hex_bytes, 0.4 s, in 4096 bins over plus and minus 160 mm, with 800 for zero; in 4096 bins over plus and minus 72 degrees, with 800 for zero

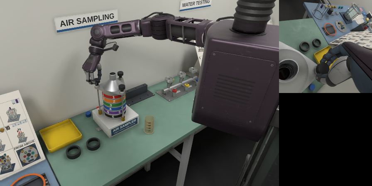R -184 459 813, 9 98 15, -49 18 -85, 22, tips 13 22 104, 20 56 105, 5 57 104, -8 34 52, -17 33 48. Base. Camera 1487, 1 54 84, 100 -1 0

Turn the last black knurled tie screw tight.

7F780280580985F9ECEA57F17BB81E80181E80F7FA8238138028027E17F87FF7E4800800800
